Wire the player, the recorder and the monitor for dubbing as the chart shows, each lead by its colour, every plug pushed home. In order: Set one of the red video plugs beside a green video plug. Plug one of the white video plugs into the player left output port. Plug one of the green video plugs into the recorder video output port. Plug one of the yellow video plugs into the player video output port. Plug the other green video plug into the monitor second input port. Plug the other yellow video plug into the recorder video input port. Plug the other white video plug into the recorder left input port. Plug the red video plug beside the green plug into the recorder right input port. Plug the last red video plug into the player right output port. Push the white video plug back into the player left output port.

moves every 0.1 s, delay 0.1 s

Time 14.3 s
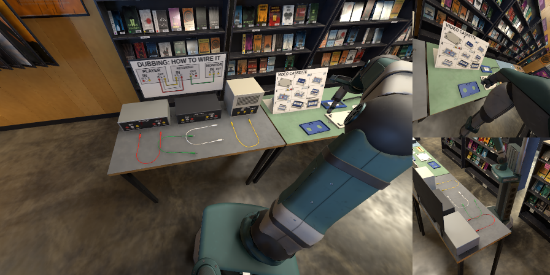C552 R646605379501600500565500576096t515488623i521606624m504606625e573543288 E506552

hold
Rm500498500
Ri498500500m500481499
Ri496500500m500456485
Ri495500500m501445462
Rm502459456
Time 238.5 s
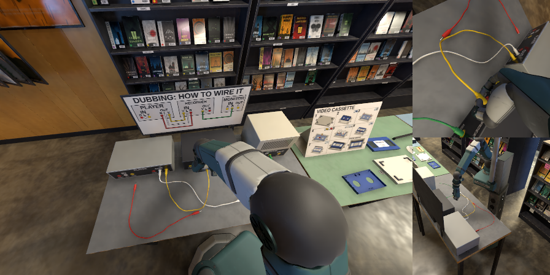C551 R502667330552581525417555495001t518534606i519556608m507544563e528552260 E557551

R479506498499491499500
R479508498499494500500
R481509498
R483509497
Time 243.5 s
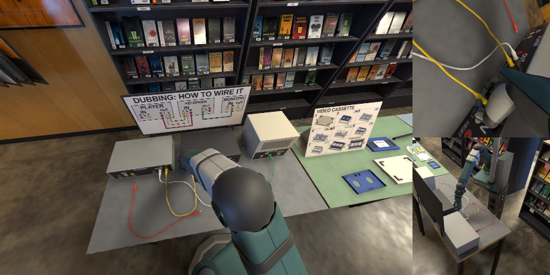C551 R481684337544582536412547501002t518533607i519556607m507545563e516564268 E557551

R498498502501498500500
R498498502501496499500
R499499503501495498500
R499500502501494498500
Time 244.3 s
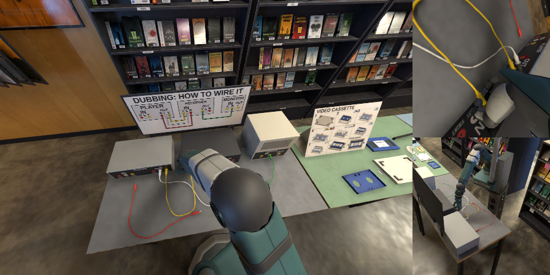C551 R480683338542580542414550492002t519534606i519556607m507545563e515564268 E557551

R499499503501498500500
hold
hold
Rt499505498i501494497
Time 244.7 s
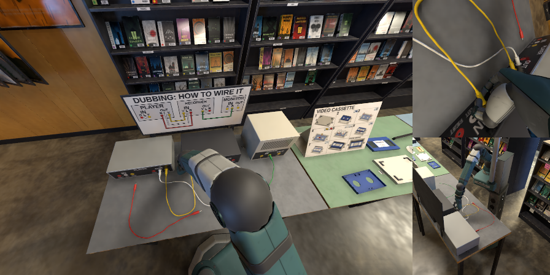C551 R480683338542579544414550490002t519534607i519555607m507545563e515564268 E557551

R499499502t500502499i501498499
R499499501t500499500i500501500
R500499501t500497500i500503500
R500500501t499496500i499503500
hold
Rt499501500i499503500m500499503
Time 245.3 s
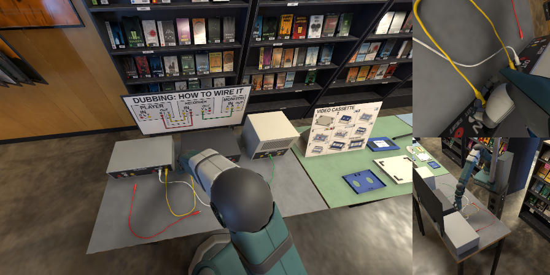C551 R480683339541579545414550490006t519531607i519558607m507545563e515564268 E557551

Rm500499506
R500500499i500502500m500500506
Rm500500506
Rm500500505
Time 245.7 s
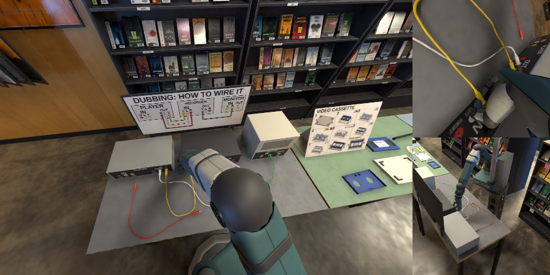C551 R480683338541579545414550490006t518531607i518561607m507544568e515564268 E557551

R500499498502498500500
R501499496503496500500t499501499
R502499493505495501500
R502500492506494501500
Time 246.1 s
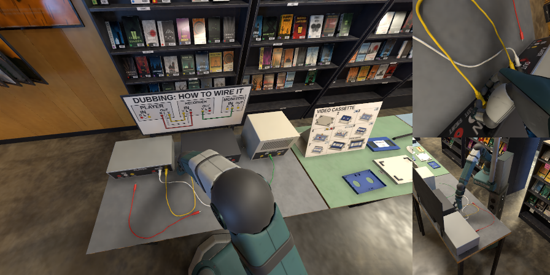C551 R480683338540579547414550489006t518532607i518562608m507544573e516563267 E557551

R502500491507494502500
R501499492507495502500m499500501
R501500492507496502500
R501500494505497502500
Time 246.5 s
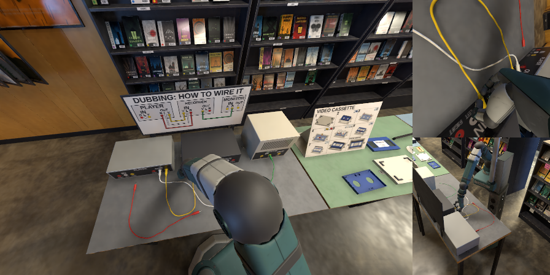C551 R480683335534575557414549487006t517532606i518562608m507544573e516560264 E557551

hold
hold
R500500499500500500500
hold
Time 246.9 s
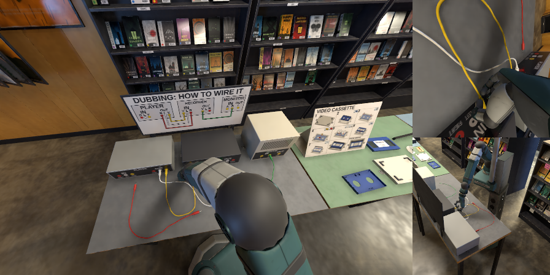C551 R480683334531572561414549487005t517532606i518562608m506544574e517559263 E557551

Rt500505500i500495500
R501500500
Ri500495500
R500500500i500495500
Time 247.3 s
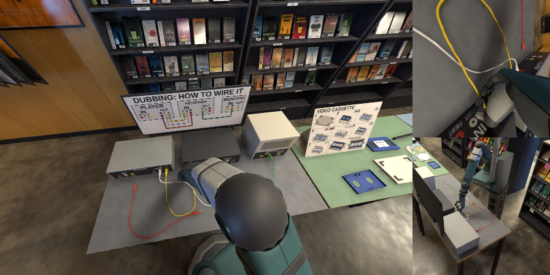C551 R480683333531572561414549487002t517534606i518559608m506544574e517559263 E557551

Ri501495500
Rt500496501i501495500
Rt500499499i500499498
Rt501504498i501496497m500500498
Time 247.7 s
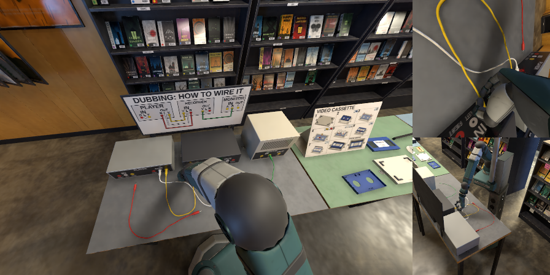C551 R480683333531572561414549487000t518536606i519554609m506544574e517559263 E557551

Rt501508496i501494496m500500497
Rt501507497i501494497
Rm500500497
Rm500500497
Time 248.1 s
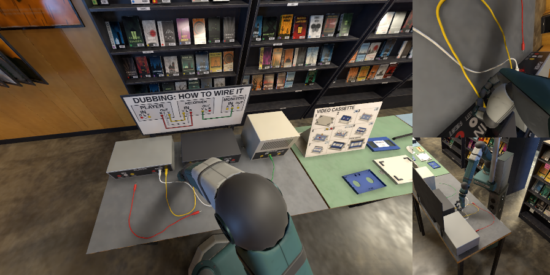C551 R480683333531572561414549487000t518535606i519554608m506544571e517559263 E557551

Rm500500497
R501500500m500500497
hold
Rm500500497
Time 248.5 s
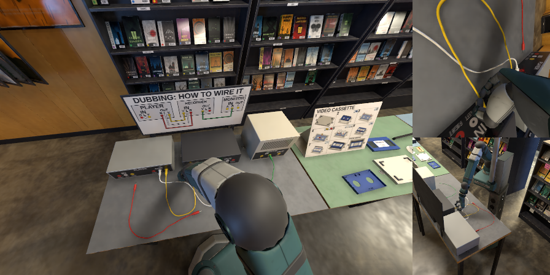C551 R480683333531572561414549487000t518535606i519554608m506544568e517559263 E557551

R500500500
Rm500500497
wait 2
R500500501m500501499
R500500502
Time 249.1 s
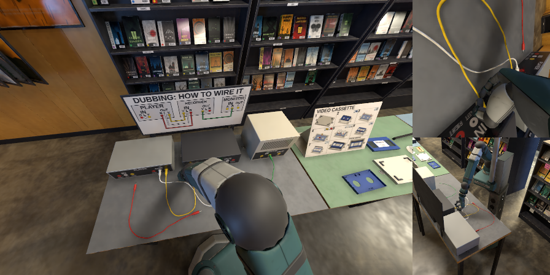C551 R480683333531572561414549487000t518535606i519554608m506544563e517559263 E557551

R499500503
R498499504
R499499504
R499499505
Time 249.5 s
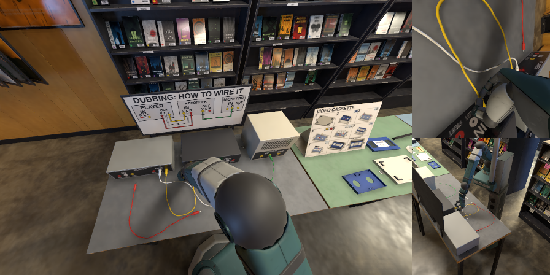C551 R480683334532572561414549487000t519535606i519554608m506545563e517559264 E557551

R499500505
R499500505
R499499506
R498499507
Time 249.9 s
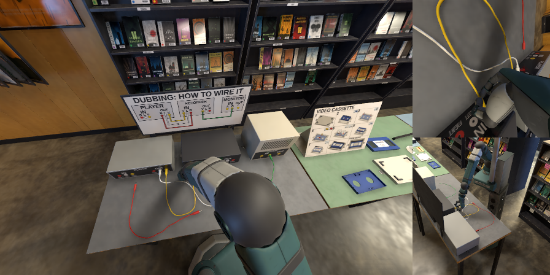C551 R480683335532572561414549487000t519535606i519554607m506545563e517560264 E557551

R498499507
R498499507
R498499506
hold
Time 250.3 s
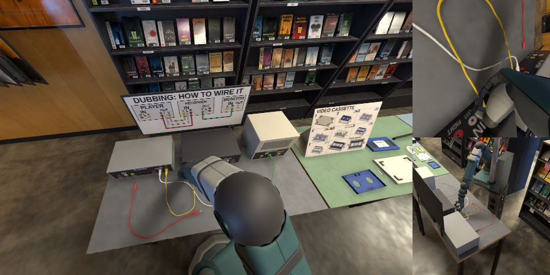C551 R480683336532572561414549487000t519535606i519554607m506545563e517560264 E557551

R499499506
hold
hold
R499500504
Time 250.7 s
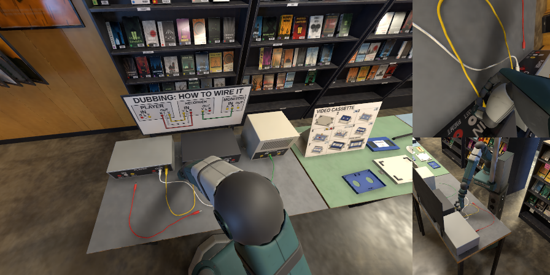C551 R480683336532572561414549487000t519535606i519554607m506545563e517560265 E557551

R499500502t498503498i500499499m500500502
R499500501t498497500i499507501m500499505
R500500501t498493500i498513501m500497508
R499499500t498492501i498513501m500499509
Rt498491502m500500506
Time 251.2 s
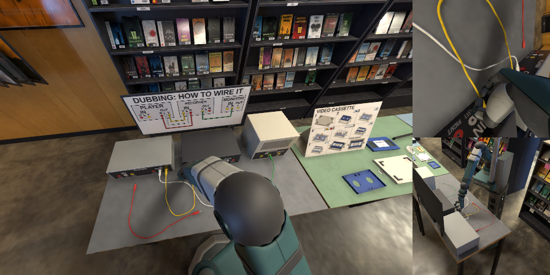C551 R480683335532572561414549487001t519535605i519557607m506544566e516560264 E557551

R498496499t500496501i500502500m500501504
R498493498499501500500t500499500
R498490496498501500500
R499488495497502500500
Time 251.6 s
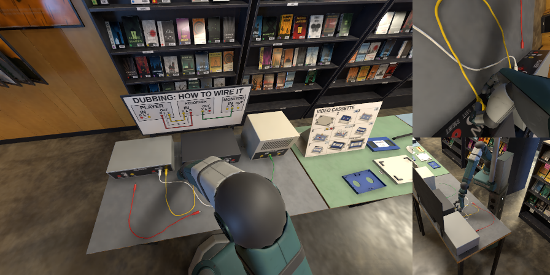C551 R479682335531572561414549487014t517526607i517567608m506543574e517559263 E557551

R499485494497503500500
R500484495496506501500
R501484494494511502500
R502484495493514504500
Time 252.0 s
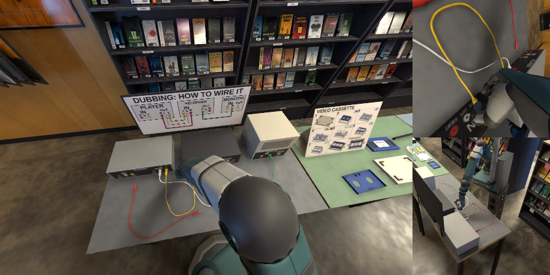C551 R479676333534575556413547489013t517527606i517567608m506543574e518556260 E557551

R502489497495510503500
hold
R501499501500501500500
hold
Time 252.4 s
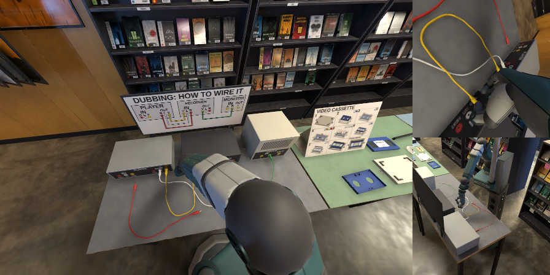C551 R480672331538580546410544498013t517527606i517567608m506543574e520554258 E557551

R501499500500501500500
R502497498497507502500
R503493498495513503500
R504492498493516504500
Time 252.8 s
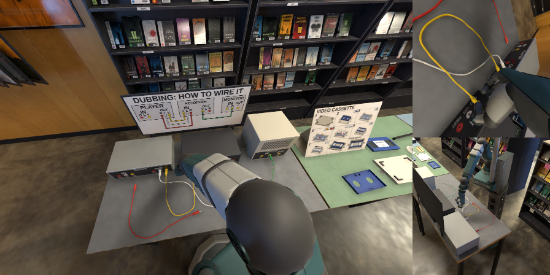C551 R480672331539581544410543501013t517527606i517567608m506543574e520554258 E557551

R504493497493517504500
R505495497493517504500
R505497497494517504500
R506498496494517504500
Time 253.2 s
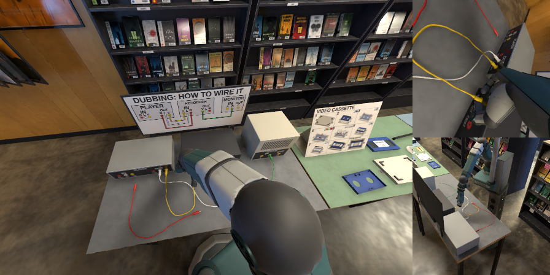C551 R482669329543587526410539518013t517527606i517567608m506543574e521553258 E557551

R507499496494518503500
R508499496494518503500
R509500496494518503500
R509499496495517503500
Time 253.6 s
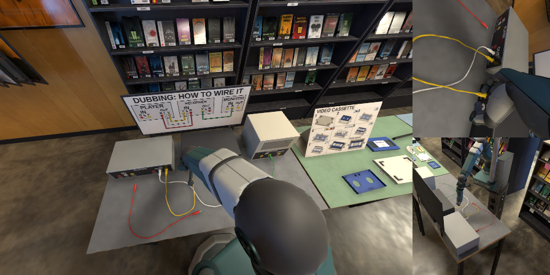C551 R484669327543590510414537535013t517527606i517567608m506543574e523552258 E557551

R509499496495517503500
R509499496495518503500
R510500496495518503500
R510500496495518502500
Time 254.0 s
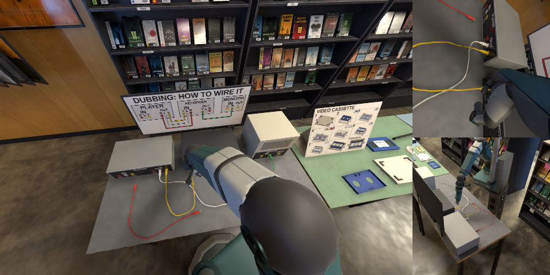C551 R488669325538592491425537555013t517527606i517567608m506543574e524552258 E557551

R511500496495518502500
R511499496495518502500
R511499496496518502500
R511499496496518502500
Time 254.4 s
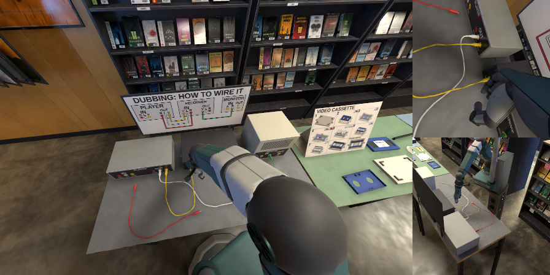C551 R492669322531592475440539570013t517527606i517567608m506543574e527551258 E557551

R511500496496518502500
R511500496496518502500
R512500496496518502500
R512500495496518501500
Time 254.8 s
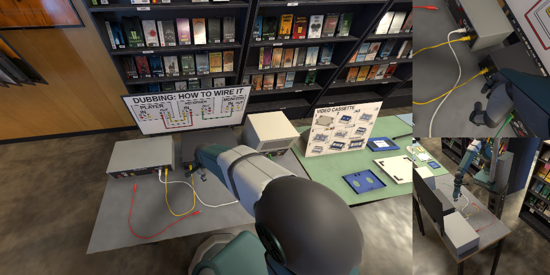C551 R496668320520591463458542581013t517527606i517567608m506543574e529550258 E557551

R511500495496518501500
R511500495496518501500
R512500495496518501500
R512500495496518501500
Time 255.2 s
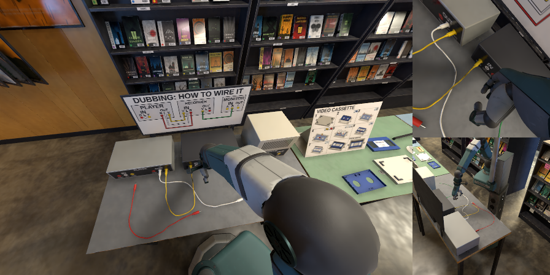C551 R500668318507589455479546586013t517527606i517567608m506543574e531549257 E557551

R512500495496518501500
R511500494496518501500
R511500494496519501500
R511500495496519501500
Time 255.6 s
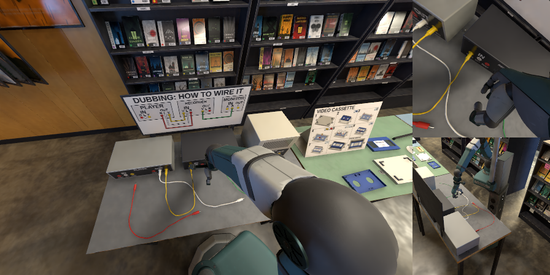C551 R504668315494586450501551586013t517527606i517567608m506543574e533548256 E557551

R512500495496518500500
R512500495496518500500
R512499496497518500500
R511499495497518500500
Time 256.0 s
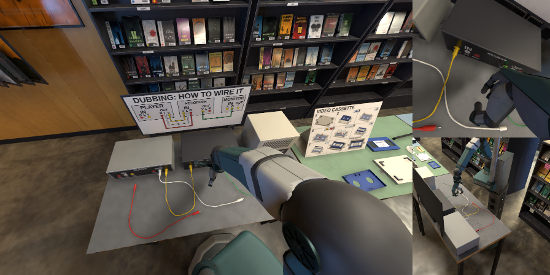C551 R508668313479583449523555580013t517527606i517567608m506543574e536547256 E557551

R511500494496518500500
R511500494496518499500
R511500495496518499500
R510500495496518499500
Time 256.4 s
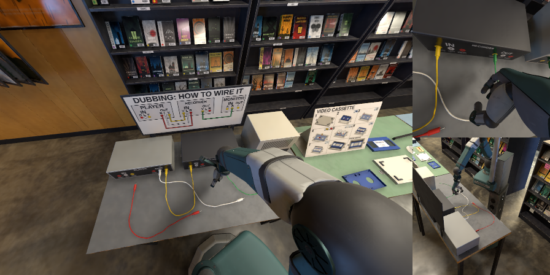C551 R512668311466581452543559569013t517527606i517567608m506543574e538546254 E557551

R510500494496518499500
R509499494496518499500
R509499494496518499500
R508500495496518498500
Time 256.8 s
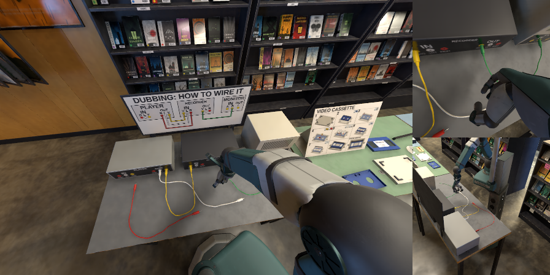C551 R515668309456579458560561552013t517527606i517567608m506543574e539545254 E557551

R508501495496518498500
R509501495496518498500
R510501495496518498500
R510502495496518497500
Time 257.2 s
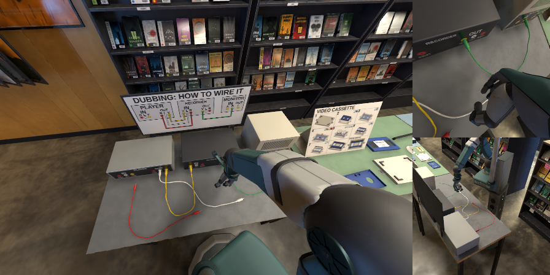C551 R519668307448578466572562531013t517527606i517567608m506543574e541545253 E557551

R509502494496518497500
R509502495496518497500
R509502495495518496500
R508503495495518496500
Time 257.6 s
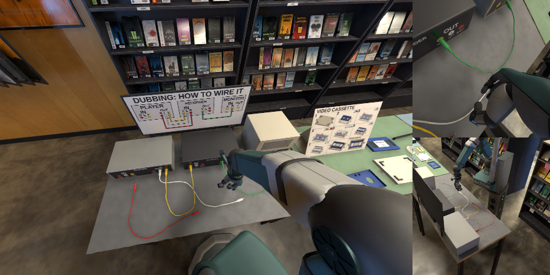C551 R523669306443579476580560508013t517527606i517567608m506543574e542545253 E557551

R508503495496517496500
R508503495496517496500
R509503495495518495500
R508503495495518495500
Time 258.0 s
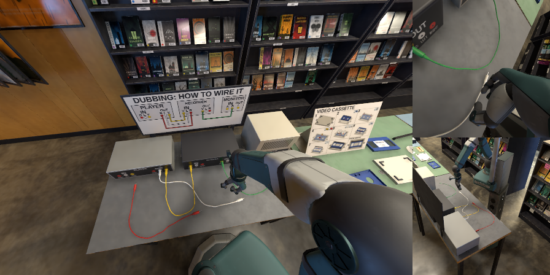C551 R526670304443581485582555484013t517527606i517567608m506543574e543545254 E557551

R508503496495517495500
R507504495495517495500
R507504495495517494500
R507504496495517494500
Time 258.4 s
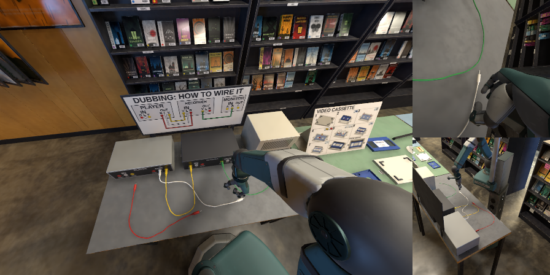C551 R530671303446584493579548463013t517527606i517567608m506543574e543546256 E557551

R508504496495517494500
R508505496495517493500
R507505496495516493500
R507505497495516493500
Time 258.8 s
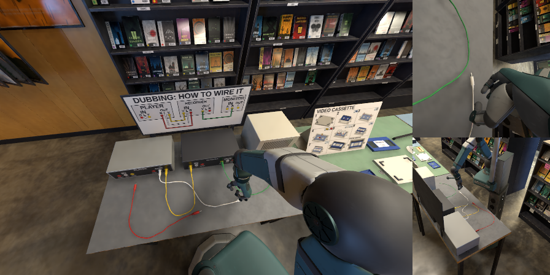C551 R533673301453588499571538441013t517527606i517567608m506543574e544548259 E557551

R507506497495516492500
R507506497495516492500
R506506497495516491500
R506508496494516491500
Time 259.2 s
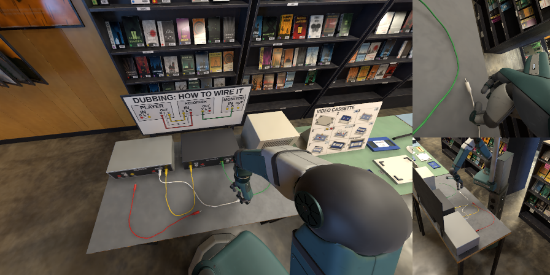C551 R537676300464593503557524422013t517527606i517567608m506543574e544551263 E557551

R506509497494515491500
R506511497494515491500
R506512497494515490500
R505515498494514490500
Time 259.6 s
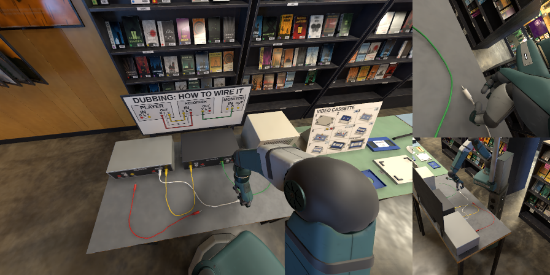C551 R540680299477597502541511409013t517527606i517567608m506543574e543555268 E557551

R504516499494513490500
R502511499496508493500
hold
R500501499
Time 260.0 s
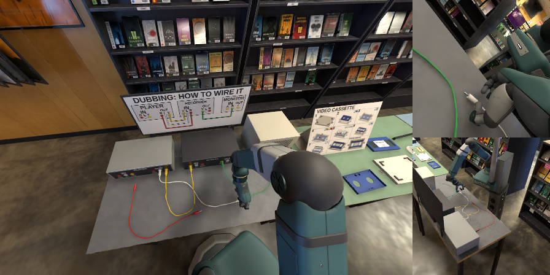C551 R542685298490599497525499403013t517527606i517567608m506543574e543561274 E557551

hold
hold
R500502499
R500506498
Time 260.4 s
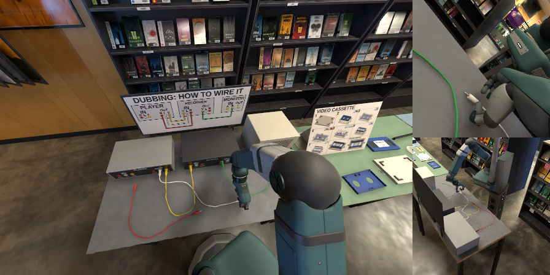C551 R542686298490599497525499403013t517527606i517567608m506543574e543562275 E557551

R500510497
R500513498
R500512499
R500509500
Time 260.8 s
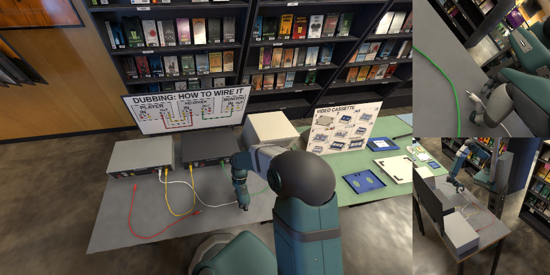C551 R542689297490599497525499403013t517527606i517567608m506543574e542563277 E557551

R500504500
hold
R500500500
hold
Rt500505500i500495500
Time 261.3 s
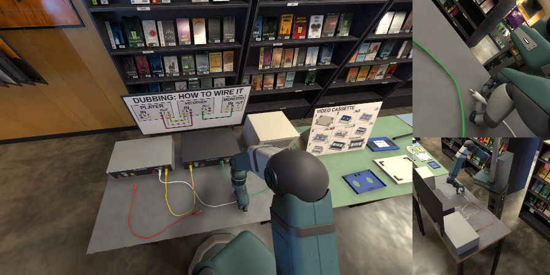C551 R542692297490599497525499403013t517527606i517567608m506543574e542565278 E557551

hold
Ri500495500
Rt500502500i500495500
Ri501495500
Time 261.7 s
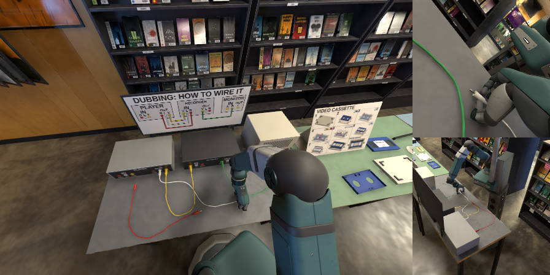C551 R542692297490599497525499403006t517531606i518562608m506543574e542565278 E557551

Rt500502500i501495500
Rt500503500i501495500
Rt500504500i500495500
R500501500t500500499i500499499
